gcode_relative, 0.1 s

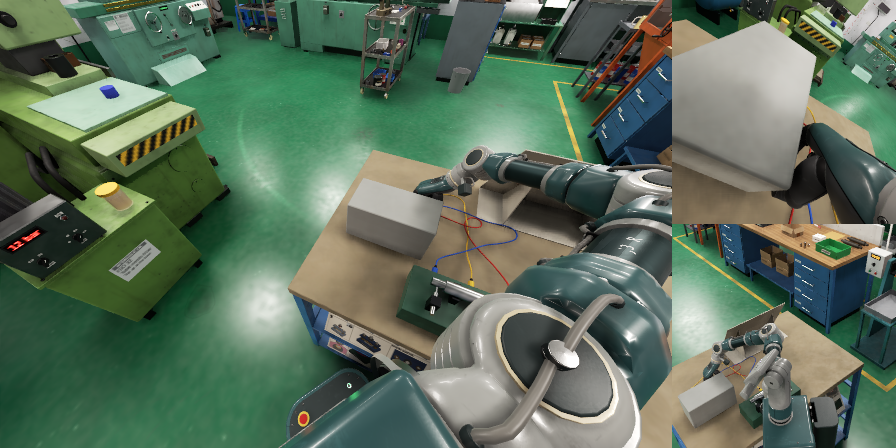R 396 -535 51, -14 4 -99, 86 50 -10, 32, tips 15 24 124, 23 70 125, 6 70 125, -10 40 64, -22 39 58. Base. Head -30 52. Camera 117 -44 615, 53 -30 -79, -50 -87 0

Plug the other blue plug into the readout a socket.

G91 G1 X3.1 Y-3.3 Z6.4 A0.4 B0.1 C0.0 S31.2
M100 (ring) 0.0 0.0 1.4
